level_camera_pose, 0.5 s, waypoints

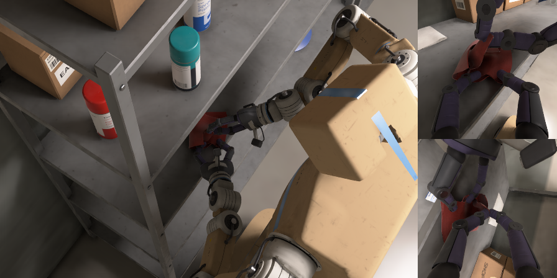R 15 1546 709, -86 50 -9, -49 -87 -5, 0, tips 0 -3 147, 0 8 149. L 7 1616 698, -16 44 88, 99 1 17, 29, tips 0 26 146, 0 -20 146. Camera 2578, 0 91 40, 100 0 0
R504887427414550491451413495000t500500500i500500500 L502904424484544588599501517029t500500500i500500500

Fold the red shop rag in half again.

R510892429407535490465406496000t500516491i500474486 L502905425484545588599502517029t500499500
